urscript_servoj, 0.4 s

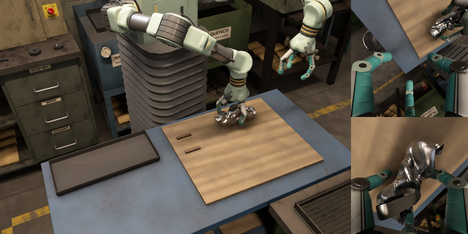R joints 104 -2 -128 86 -87 63 71, 482 41 38, 0 0 -100, -98 19 0, 84, tips 0 -50 147, 43 25 146, -43 25 146. L joints 102 48 -100 85 -100 100 -96, 537 269 181, -5 -25 -97, -18 -95 26, 84, tips 0 50 147, 43 -25 147, -43 -25 147. Torso joints 378. Camera 1253 -711 921, -65 40 -64, 55 83 -4
servoj([1.8158, -0.0406, -2.2362, 1.5067, -1.5214, 1.1024, 1.2388]) # right
rq_move(104) # right
set_thumb([0.000, -0.050, 0.147]) # right
set_index([0.043, 0.025, 0.146]) # right
set_middle([-0.043, 0.025, 0.146]) # right
servoj([1.7746, 0.8384, -1.7430, 1.4896, -1.7373, 1.7443, -1.6775]) # left
rq_move(105) # left
set_thumb([0.000, 0.050, 0.147]) # left
set_index([0.043, -0.025, 0.147]) # left
set_middle([-0.043, -0.025, 0.147]) # left
set_torso([0.378])

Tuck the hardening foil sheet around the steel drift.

servoj([1.7904, -0.0487, -2.2471, 1.4914, -1.5345, 1.0871, 1.2484]) # right
set_index([0.044, 0.025, 0.146]) # right
set_middle([-0.044, 0.025, 0.146]) # right
set_middle([-0.044, -0.025, 0.147]) # left
